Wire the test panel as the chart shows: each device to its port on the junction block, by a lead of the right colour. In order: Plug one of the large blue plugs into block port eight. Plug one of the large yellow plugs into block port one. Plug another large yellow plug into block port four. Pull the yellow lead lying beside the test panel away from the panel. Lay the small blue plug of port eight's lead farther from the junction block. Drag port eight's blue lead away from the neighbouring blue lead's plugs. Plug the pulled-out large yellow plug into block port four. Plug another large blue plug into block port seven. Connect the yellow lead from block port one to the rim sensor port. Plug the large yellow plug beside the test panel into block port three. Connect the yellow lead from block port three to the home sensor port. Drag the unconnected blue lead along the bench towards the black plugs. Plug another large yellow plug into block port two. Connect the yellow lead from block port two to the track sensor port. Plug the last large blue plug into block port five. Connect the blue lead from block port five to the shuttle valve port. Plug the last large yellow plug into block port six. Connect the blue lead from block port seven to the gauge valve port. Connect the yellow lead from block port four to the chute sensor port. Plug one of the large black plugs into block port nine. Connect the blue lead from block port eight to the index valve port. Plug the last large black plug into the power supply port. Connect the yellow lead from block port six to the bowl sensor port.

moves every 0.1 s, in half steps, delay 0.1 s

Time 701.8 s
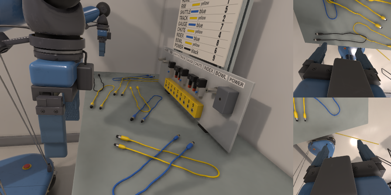C522 R470546319500600500518500402094e400501354 L439545516500600500518500402094e367510492

hold
R500494500 L500494500
R500480500e500482500 L500480500e500482500
R500464500e500464500 L500464500e500464500
R498458500e500456500 L500458500e500456500
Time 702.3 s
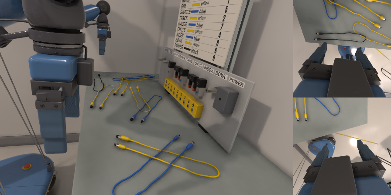C522 R470542319500600500518500402094e400500354 L440542516500600500518500402094e367509492

R498464500e498462500 L498464500e498460500
R498476500e500474500 L498478500e498474500
R500492500
hold
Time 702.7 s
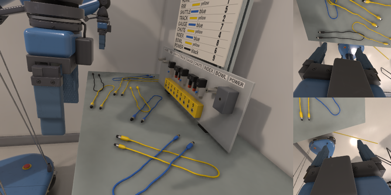C522 R470536319500600500518500402094e400492354 L439536516500600500518500402094e367501492

hold
hold
hold
hold
